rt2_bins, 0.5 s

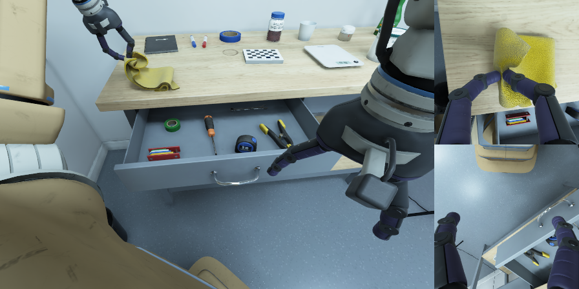R 283 12 258, 0 0 -100, 0 100 0, 126, tips 0 -74 146, 0 74 147. L 402 662 251, 37 11 -92, 69 -69 20, 1, tips 0 2 145, 0 -16 145. Camera 97 52 495, 53 42 -74, 62 -79 0

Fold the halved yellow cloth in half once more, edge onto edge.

0 128 128 128 128 128 128 0 128 128 128 128 128 128 86 171 111 120 124 127 255 128 128 128 128 128 128
